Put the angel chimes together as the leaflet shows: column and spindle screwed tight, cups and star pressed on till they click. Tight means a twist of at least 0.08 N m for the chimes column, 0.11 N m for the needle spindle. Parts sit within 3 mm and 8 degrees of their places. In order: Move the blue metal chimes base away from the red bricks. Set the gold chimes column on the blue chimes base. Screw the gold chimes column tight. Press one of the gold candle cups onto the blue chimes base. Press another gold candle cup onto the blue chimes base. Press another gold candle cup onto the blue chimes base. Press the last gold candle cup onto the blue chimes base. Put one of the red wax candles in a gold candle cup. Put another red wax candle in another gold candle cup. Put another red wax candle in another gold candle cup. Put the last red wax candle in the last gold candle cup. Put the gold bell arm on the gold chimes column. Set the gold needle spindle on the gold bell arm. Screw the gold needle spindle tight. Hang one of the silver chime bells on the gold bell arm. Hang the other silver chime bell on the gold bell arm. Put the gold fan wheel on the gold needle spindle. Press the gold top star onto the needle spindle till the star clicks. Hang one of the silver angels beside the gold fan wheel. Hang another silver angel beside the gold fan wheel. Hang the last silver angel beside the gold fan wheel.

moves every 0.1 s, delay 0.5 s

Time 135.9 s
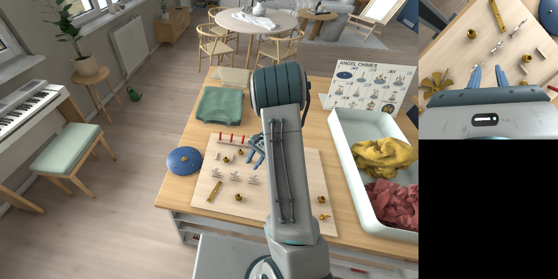C548 R545673365467591476438499579032e530554330 E510548

R547498512498517507500
R546498517498517507500
R544498521499517507500
R541498530499516506500
R539498537500514506500
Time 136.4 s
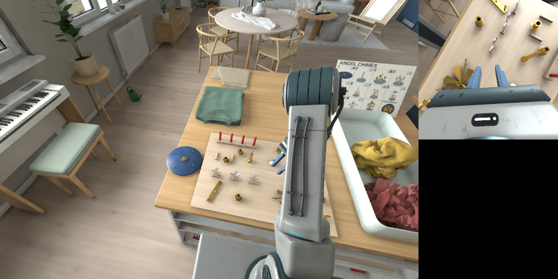C548 R569672361450585482466499594032e549558332 E510548

R536498543500513506500
R535498545501514505500
R533500545501514505500e529541503
R530503542501512505500
R523512532501509504500
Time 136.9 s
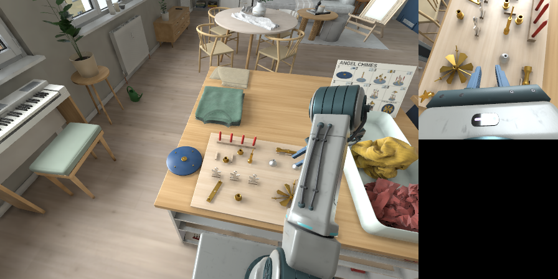C548 R592670372437578497495500600032e569569336 E510548

R515520520501506502500
R506526510
R501528505
R500524502501501500500
R500517500
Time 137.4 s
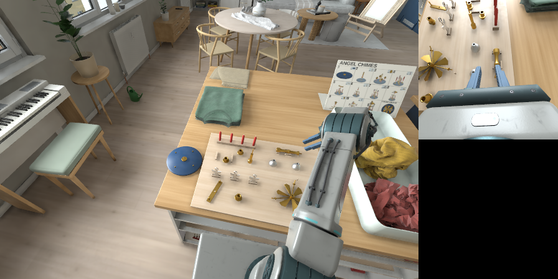C548 R609671394431572511516500599032e586591337 E510548

hold
R499503500
R500500500
hold
hold
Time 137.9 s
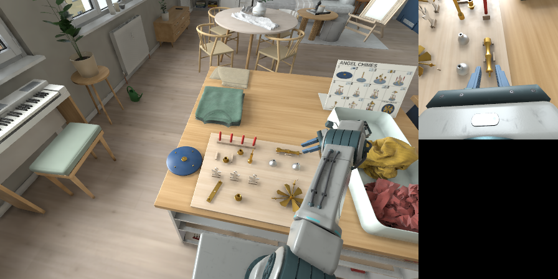C548 R612683398431570515520500598032e592605336 E510548

hold
hold
R499501501
hold
hold
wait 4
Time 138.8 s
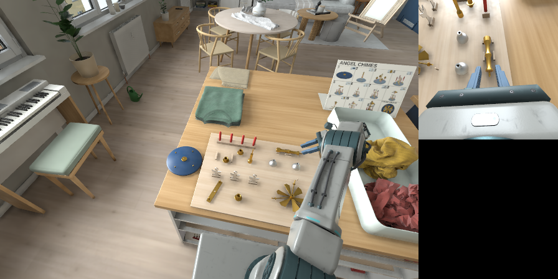C548 R612684398431571515521499598032e592606337 E510548

R498501500499500500500
R496503501
R491507503
R487512503
R485514503
R486514503
R489510502
R493507501
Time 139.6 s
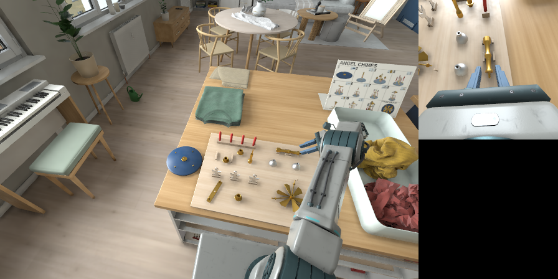C548 R610686398431571514521500598032e592607337 E510548

hold
hold
R500500500500500500468
hold
hold
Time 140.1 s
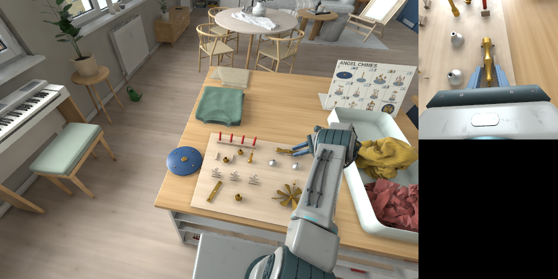C548 R604692400431571514521500598032e588608339 E510548

hold
hold
hold
R500493500
R500485500
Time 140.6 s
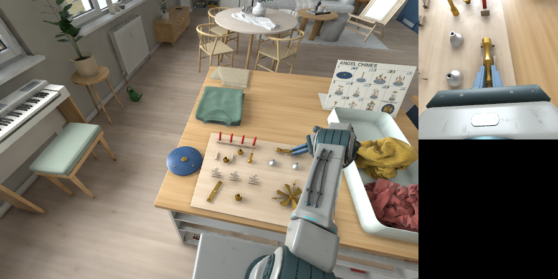C548 R604692400431571514521500598013e588608339 E510548

R500472500
R499464499
R493462499500499498500e485468502
R484468499499498496500
R470478498498497491500
R460487496497497487500
R452492495497496485500
R449494495497496485500
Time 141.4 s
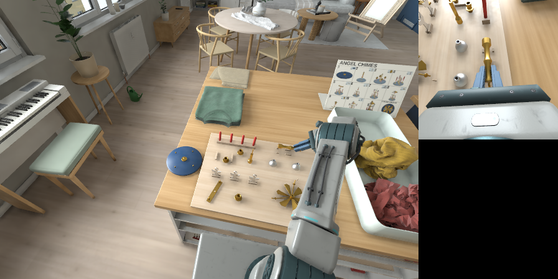C548 R603683400431571515521500598013e587600339 E510548

R449495495497496484500
R449495495498496484500e437471494
R449494495498496483500
R449494495498496483500
R450494495498496484500
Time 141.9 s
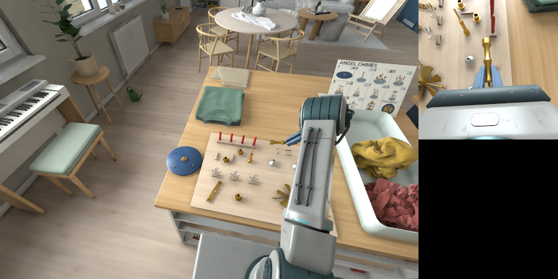C548 R588672399444582509516500599013e566578341 E510548

R450494495498495484500
R450494496498495484500
R449494496499496484500
R450494496500496484500e441503478
R450493496500496483500
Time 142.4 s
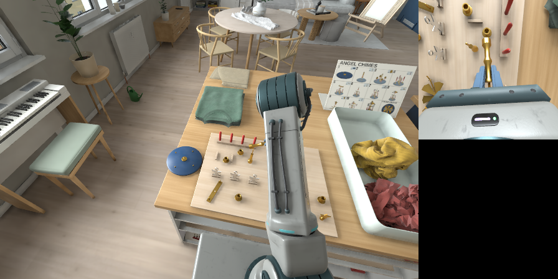C548 R561670396471596503510500600013e534564337 E510548

R450493497500496483500
R449493497500496483500
R450493496500496484500
R450492497500496484500
R450492497501496484500
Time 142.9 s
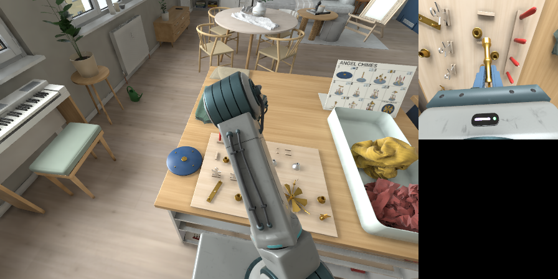C548 R535667394499600500502500600013e504560327 E510548

R450493498501496483500
R450492498501496483500
R450492498501496483500e470536482
R450491498502496484500
R450492497502496484500
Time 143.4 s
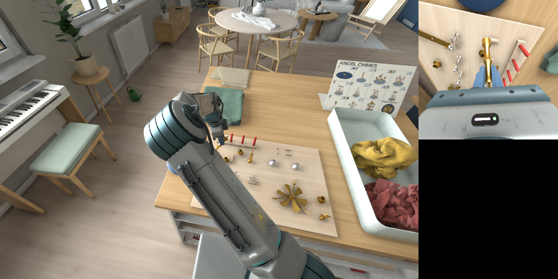C548 R508663392529596501495500600013e478569314 E510548

R455496498502496486500
R463503498502497488500
R477512499501498492500
R489520500
R498519501500500499500
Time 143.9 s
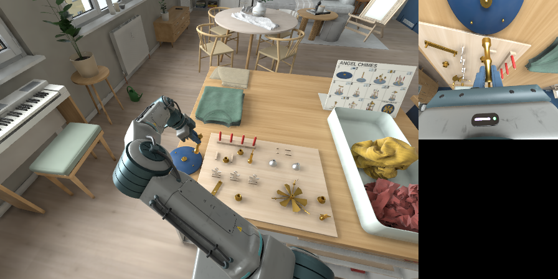C548 R482659391556583507488500599013e461585304 E510548

R500513500
R500506499
hold
hold
hold
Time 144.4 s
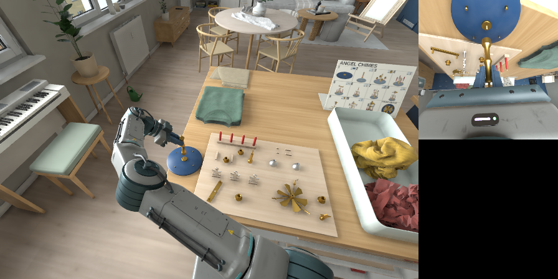C548 R465663390570571511483501599013e457601304 E510548

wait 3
R500501500
R499502501
R498503501
R499504501
R499504500501500500500
R500504500
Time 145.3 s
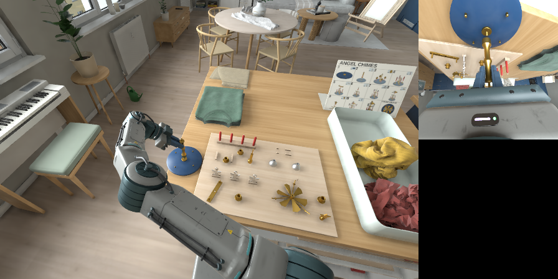C548 R465666390570571511483501599013e457603305 E510548

R500504500
R501505500
R500505500
R500505499
R501505500
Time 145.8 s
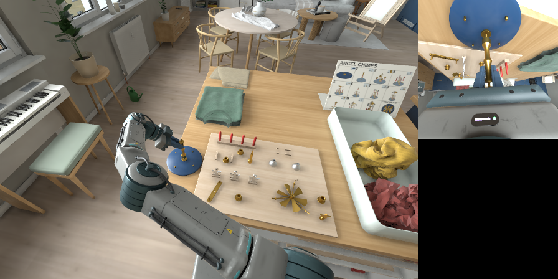C548 R465668390570571512483500599013e457604306 E510548

R501504500
R500499500
hold
hold
hold
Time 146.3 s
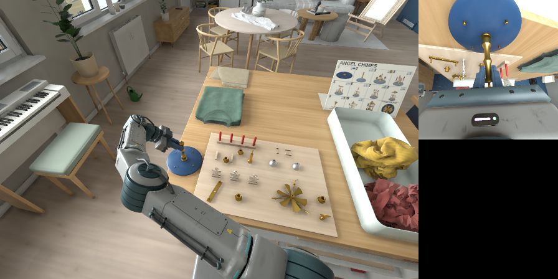C548 R464671390570571512483500599013e457606306 E510548

hold
hold
R500500501500500500523
hold
R501500500
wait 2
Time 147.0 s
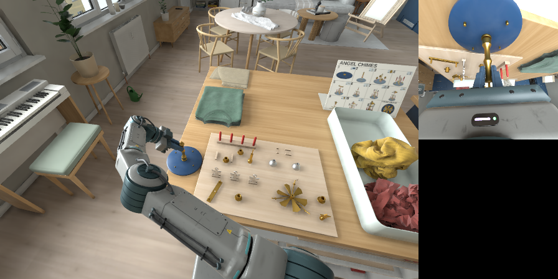C548 R464672390570570512483500599013e457606306 E510548

R500500500499500501500
R500500500499500504500
R500499500499500508500
R500498500498500512500
R500497500498500515500
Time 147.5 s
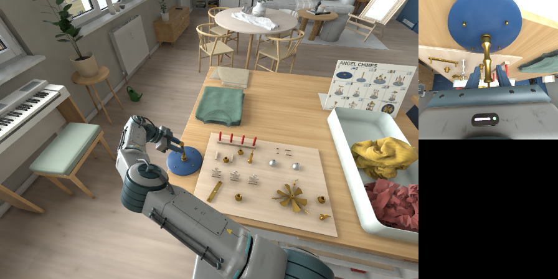C548 R465672390570570512483500599036e457606306 E510548

R501498500497500516500
R500498499497500517500
R500497500497500517500
R499496500498500517500
R499496500497500517500
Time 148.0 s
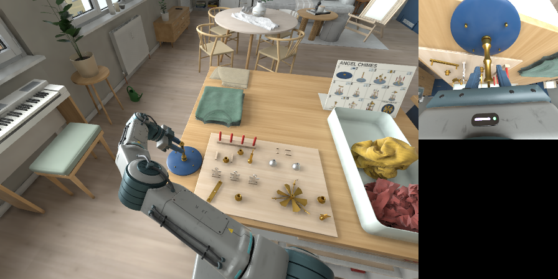C548 R464671391562578511483500599036e458601306 E510548

R499497500497500517500
R500496500497500516500
R500496500497500516500
R499496500498500516500
R499497500498500513500
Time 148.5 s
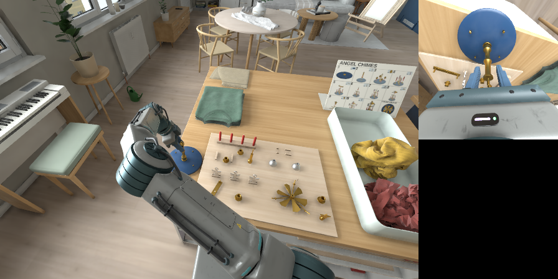C548 R464670391537593506483500599036e463586307 E510548

R500497499498500509500
hold
R500499500
hold
hold
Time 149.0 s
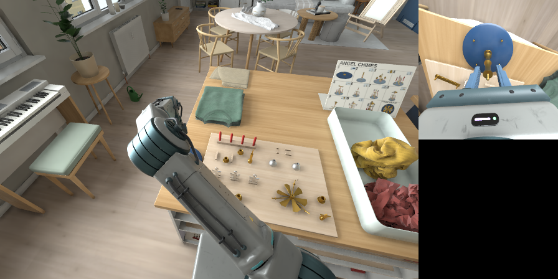C548 R464668391508600502483500599036e473573311 E510548

hold
hold
hold
hold
hold
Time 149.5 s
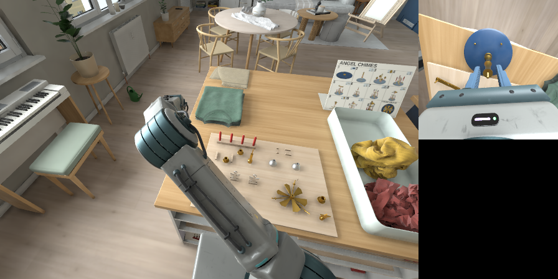C548 R464668391501600500483500599036e476570313 E510548

R502500499
R503500499
hold
hold
R500500500
hold
R500500500500500501476
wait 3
R501500500500503500500
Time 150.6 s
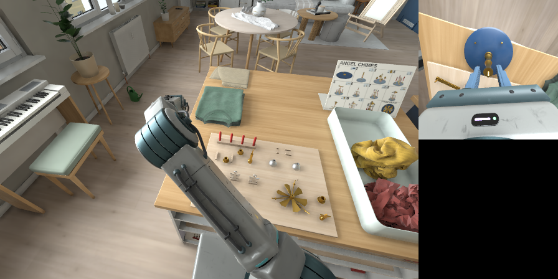C548 R465668390501600500483500599036e476570312 E510548

R501500500500517500500
R501500500500531499500e490508495
R501500500500539499500
R501500500500540499500
R501500500500540500500
R500500500500538500500
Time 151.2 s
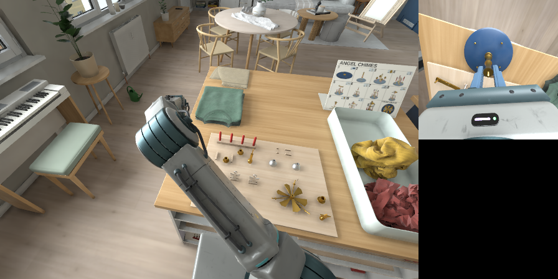C548 R465668390500600500485500599021e476570313 E510548

R500500500500525500500
hold
hold
hold
R501500500500500499515
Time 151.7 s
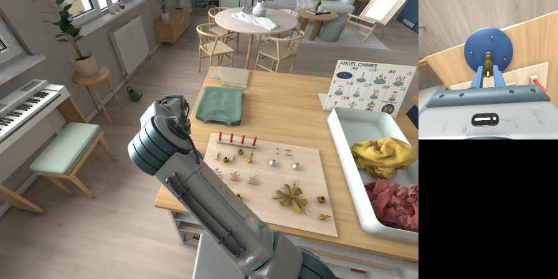C548 R465668390500600500547500588021e472574310 E510548

R501500500500500500509
hold
hold
R500500500500488500500e499501499
R500500500500467500500
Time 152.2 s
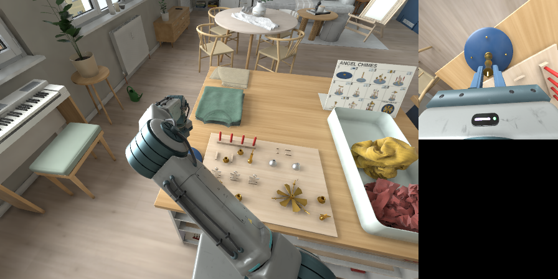C548 R464668390500600500565500576021e471575310 E510548

R500500500500451500500
R500499500500445500500
R500499500500444501500
R500499499500444501500
R500499500500445501500e512491505
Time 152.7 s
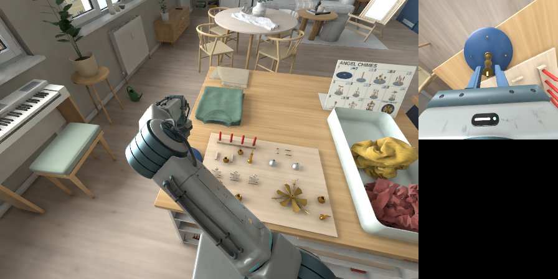C548 R465668390500600500556500583030e471575310 E510548

R500500500500445500500
R500500500500445500500
R500500500500445500500
R501499500500445501500
R500500499500444501500
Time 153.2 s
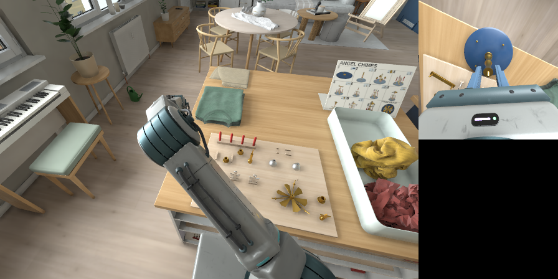C548 R465668390500600500462500592030e477569313 E510548

R500500500500444500500e513494507
R500499500500445500500
R499499500500445500500
R500500500500445501500
R500500500500445501500
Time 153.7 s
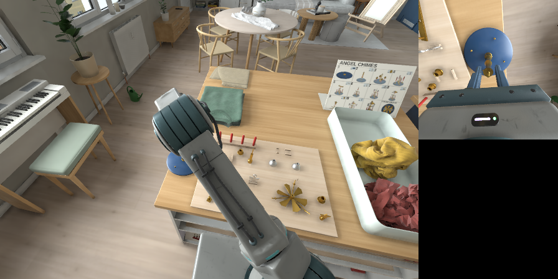C548 R465668390500600500402500518030e484565317 E510548

R501500500500445500500e513498507
R500500500500445500500
R500500499500445500500
R501499500500444500500
R501499500500444500500
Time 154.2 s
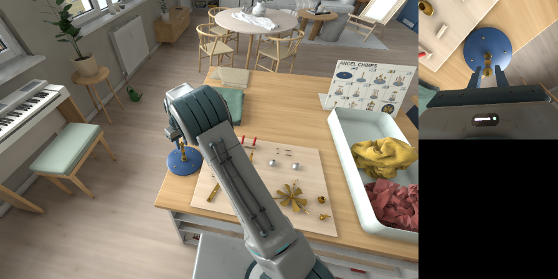C548 R465668390500600500431500427030e492563321 E510548

R500499500500445501500
R499500500500445501500e513500507
R500500500500445500500
R500500499500445500500
R500500500500445500500
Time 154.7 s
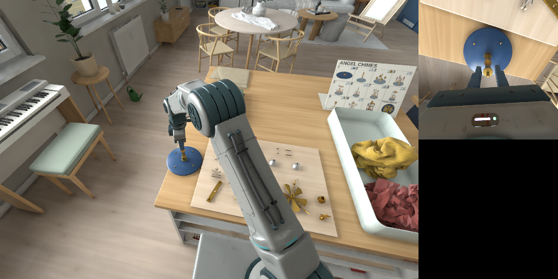C548 R465668390500600500524500403030e500561325 E510548

R501500500500445501500
R500500500500457501500
R500500500500478500500
hold
hold
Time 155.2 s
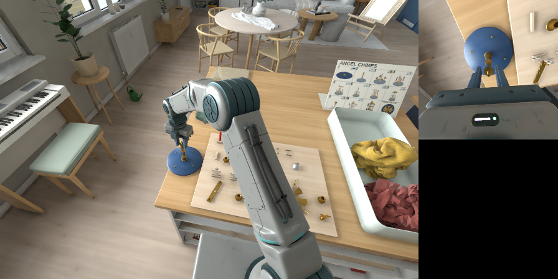C548 R465668390500600500595500467030e507562329 E510548

hold
R501499500500500500482
hold
hold
hold
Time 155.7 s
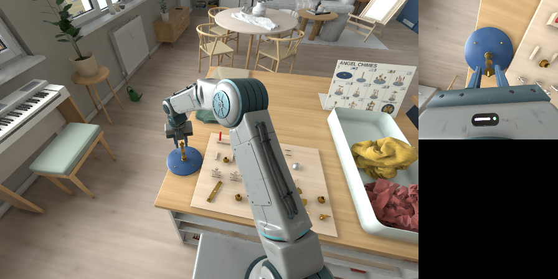C548 R465668390500600500599500516030e512563332 E510548

R499500500500512501500
R499500500500534500500
R499500500500551500500e483497491
R500500500500557500500
R500500500500558500500
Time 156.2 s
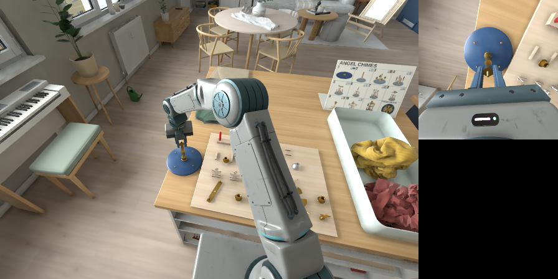C548 R465668390501600500599499516021e512563332 E510548

R500500500500558499500
R500501500500558499500
R500501499500558499500
R500501499500557500500
R500501500499557500500e481502490
